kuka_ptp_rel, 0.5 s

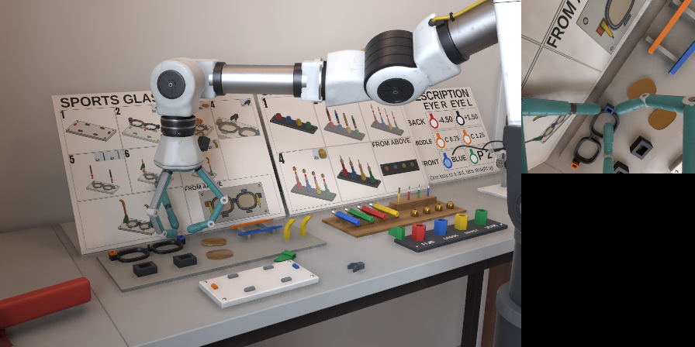R joints 59 -12 -59 45 -139 89 46, 573 195 7, 4 0 -100, -100 -2 -4, 26, tips 0 -19 167, 16 9 167, -17 10 167. Torso joints 413. Camera -278 584 369, 81 -54 -24, -55 -83 0

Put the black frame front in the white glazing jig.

PTP_REL {A1 0.46, A2 -0.58, A3 -2.31, A4 -3.08, A5 1.86, A6 -2.32, A7 -0.88}
GRIP(18.5)
SET_thumb({thumb_x 0.0, thumb_y 5.6, thumb_z 0.1})
SET_index({index_x -4.3, index_y -2.1, index_z -0.1})
SET_middle({middle_x 4.2, middle_y -3.3, middle_z 0.3})
SET_torso({t1 -1.1})
